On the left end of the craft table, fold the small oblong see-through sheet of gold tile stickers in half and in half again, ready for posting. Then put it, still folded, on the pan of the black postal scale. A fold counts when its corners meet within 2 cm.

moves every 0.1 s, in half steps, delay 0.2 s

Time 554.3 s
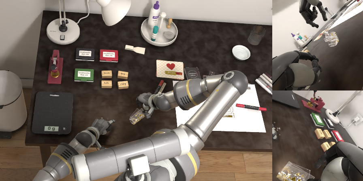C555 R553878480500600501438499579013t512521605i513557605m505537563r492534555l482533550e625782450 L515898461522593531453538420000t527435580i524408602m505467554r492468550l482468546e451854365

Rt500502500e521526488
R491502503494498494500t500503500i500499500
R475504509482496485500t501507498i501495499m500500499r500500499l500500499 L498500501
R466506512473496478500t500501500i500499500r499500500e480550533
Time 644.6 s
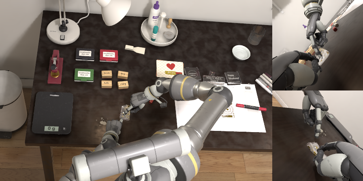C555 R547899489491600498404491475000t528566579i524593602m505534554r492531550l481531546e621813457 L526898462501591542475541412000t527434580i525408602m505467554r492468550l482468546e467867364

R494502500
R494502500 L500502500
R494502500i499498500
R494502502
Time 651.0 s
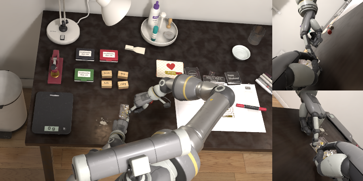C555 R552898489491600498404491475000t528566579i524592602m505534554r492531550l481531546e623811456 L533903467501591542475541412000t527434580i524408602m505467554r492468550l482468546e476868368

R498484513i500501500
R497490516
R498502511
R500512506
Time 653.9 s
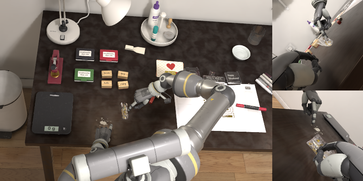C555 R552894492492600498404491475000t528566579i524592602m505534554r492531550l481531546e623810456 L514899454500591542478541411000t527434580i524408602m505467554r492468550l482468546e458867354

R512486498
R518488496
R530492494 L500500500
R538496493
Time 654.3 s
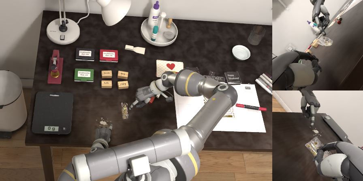C555 R554891492492600498404491475000t528566579i524592602m505534554r492531550l481531546e624807455 L514899454500591542478541411000t527434580i524408602m505467554r492468550l482468546e458867354

R526498495
hold
hold
hold
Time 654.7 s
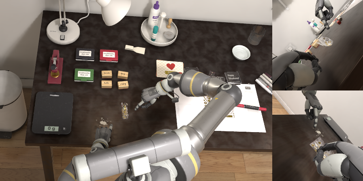C555 R559890491492600498404491475000t528566579i524592602m505534554r492531550l481531546e626803453 L514899454500591542478541411000t527434580i524408602m505467554r492468550l482468546e458867354

L496468506498504501500
L489438512496508501500
L486426515496508501500
L489432512496508499500e465446532
L494458506
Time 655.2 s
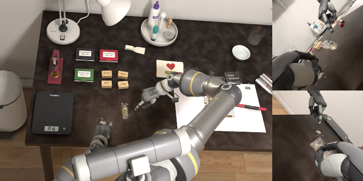C555 R559890491492600498404491475000t528566579i524592602m505534554r492531550l481531546e626803453 L513888456501592540474539412000t527435580i524408602m505467554r492468550l482468546e453860359

L496486501498502501500
L500500500
hold
hold
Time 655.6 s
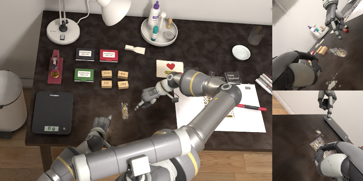C555 R559891491492600498404491475000t528566579i524592602m505534554r492531550l481531546e626803453 L512883457502592539472537412000t527435580i524408602m505467554r492468550l482468546e450855362

hold
Rt500499502m500500501
Rt499487513i498499501m500498511r500500502l501500501 L500500500
Rt494463525i496498501m499508534r500499523l502495510
Rt489444524i495497502m499535547r498522548l500505534
Rt488439512i496498502m498554538r496547549l496534544
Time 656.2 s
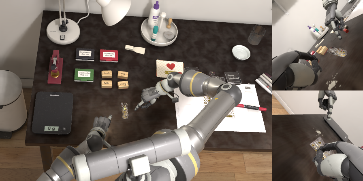C555 R559891491492600498404491475000t527553592i522591603m505532568r492529556l482530548e626803453 L512883457502592538472537412000t527435580i524408602m505467554r492468550l482468546e450855362

Rt490462502i497498501m499546517r498553528l493560527
Rt494477496i499499500l496547507
Rt497489497m500510499l497523496
Rr500510498l500509496
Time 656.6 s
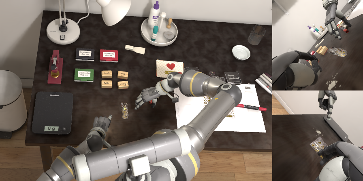C555 R559891491492600498404491475076t515498606i518589604m503583606r489576604l478572592e626803453 L512883457502592538472537412000t527435580i524408602m505467554r492468550l482468546e450855362

R500498500t499500500i500499500m500499500r500504499l500504498 L499500498
R495484498501506496500t500502501r500502499 L503498480498498501500
R490466495503510490500t500505501i500501500m500499500l500499501 L507496455497496499500
R471462483504512486500i500501499m500497500r500498500 L508496440496496499500
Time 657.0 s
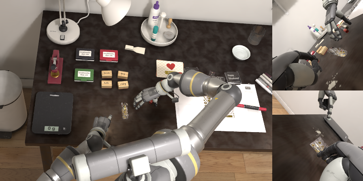C555 R559890491492600498403492476080t512490603i518584606m503588605r489587602l477585587e626802453 L512883456501592538472537412000t527435580i524408602m505467554r492468550l482468546e450856361

R451468471502514487500t500505501i500503499m500499500r500495500l500498501 L510496439496498499500
R442480474502514489500t500499500i500503499r500499500l500501500 L508500440495498498500
R441490483501514491500t500501500i500501499m500497500r500497500l500498501 L503502437493500498500e484506466
R443498488500512494500t500501500i500499499m500495500r500496500l500497502 L503502435e481502464
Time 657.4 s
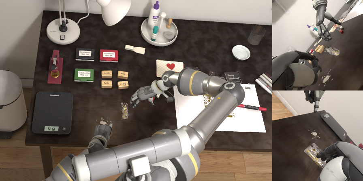C555 R552883487502600500401502485076t513495605i518583606m503586605r489583602l477584588e627799453 L514882443501593536474535410000t527435580i524408602m505467554r492468550l482468546e448859353

R446502491500510494500t500503500i500498499r500495500l500496502 L502504440496500499500e485502463
R455506493501506496500t500504500i500497499m500495500r500495500l500496502 L501504460496500499500e493502475
R465508497t500505500i500496498m500495500r500495500
R477512500500502500500m500495500r500495500l500496502
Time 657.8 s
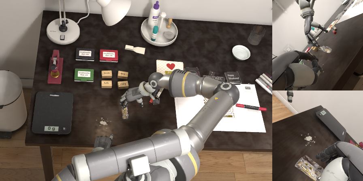C555 R540882484507600500400507493070t513497605i517579607m503581605r489579602l477580590e623807456 L514883430502595532475532409000t527435580i524408602m505467554r492468550l482468546e445860346

R487512500t500504500i500496499m500495500r500496500l500496501 L500500500
R495514498t500503500m500495500r500496500l500496501
R499516498t500503500i500495500m500495500r500496500l500496500
R500518500t500503500m500496500
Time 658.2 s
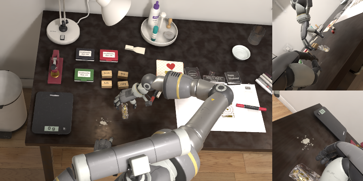C555 R535885484508600501400508494058t513503605i517573605m503574605r490573602l477574592e621812457 L514883429502595532474531408000t527435580i524408602m505467554r492468550l482468546e445860346

R500518500t500503500
R500516500t500503500
R500516500t500503500
R500514500t500502500i500498500m500499500
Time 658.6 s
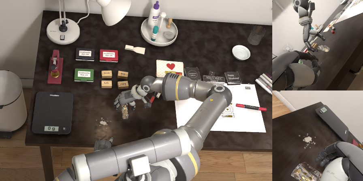C555 R535889484507600500400507494051t513506605i517570605m503570605r490570602l477571591e620814458 L514883429502595531474531408000t527435580i524408602m505467554r492468550l482468546e445860346

R500510500t500499500i501500500
R500506500t500499500
Rt500504500i500498500m500499500
R500500500t500510499i499495500m500498499
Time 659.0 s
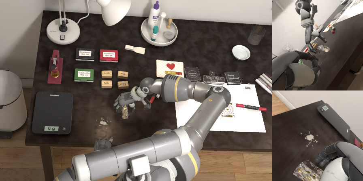C555 R535891484508600501400508494049t513507605i518569605m503569605r490570602l477572591e620815458 L514883429502595531474531408000t527435580i524408602m505467554r492468550l482468546e445860346

Rt500499500i500501500m500501500
Rt500499500i500499500m500499500r500499500l500498500
Rt500499500m500499500r500497500
Rt500501500i500499500m500499500r500499500
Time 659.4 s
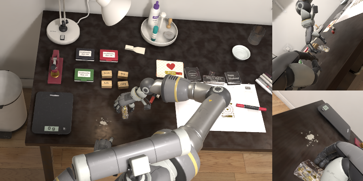C555 R535892484508600501400508494044t513511605i518567605m503569605r490570602l477571591e620815458 L514883429502595532474531408000t527435580i524408602m505467554r492468550l482468546e445860346

R502498499t500504500i500497500m500496500r500496500l500496500
Ri500498500m500499500r500496500
R500500500t500500499i500499500r500499500l500499500
Rt500502500i500498500m500497500r500498500l500498500
